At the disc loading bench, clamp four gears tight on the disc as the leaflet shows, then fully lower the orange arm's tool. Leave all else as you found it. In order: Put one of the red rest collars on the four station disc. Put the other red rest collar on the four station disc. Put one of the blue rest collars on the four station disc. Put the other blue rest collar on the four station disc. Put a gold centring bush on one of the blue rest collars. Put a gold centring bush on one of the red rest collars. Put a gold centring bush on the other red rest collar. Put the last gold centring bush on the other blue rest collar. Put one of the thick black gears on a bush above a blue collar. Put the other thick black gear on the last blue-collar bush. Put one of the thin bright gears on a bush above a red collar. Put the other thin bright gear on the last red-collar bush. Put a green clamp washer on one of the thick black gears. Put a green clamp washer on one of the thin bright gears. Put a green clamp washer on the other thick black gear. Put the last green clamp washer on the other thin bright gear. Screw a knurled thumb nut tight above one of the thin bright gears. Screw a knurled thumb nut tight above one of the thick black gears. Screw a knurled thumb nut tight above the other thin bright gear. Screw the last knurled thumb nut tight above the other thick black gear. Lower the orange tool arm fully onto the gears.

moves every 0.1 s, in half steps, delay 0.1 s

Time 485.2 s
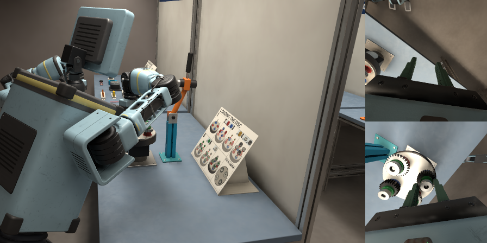C519 R443628608500600500448500415038e486569544 L370618649501600500434501575048e301593628

R500502498500472500500
R500502500500462500500
R500502500500450500500
R500500500500430500500
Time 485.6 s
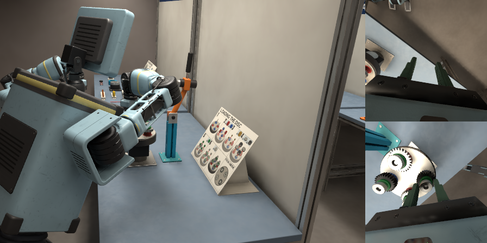C519 R443629608500600500469500405038e486570544 L370618649501600500434501575048e301593628

R500500500500412500500
R500500500500402500500
R500500500500394500500
R500500500500390500500
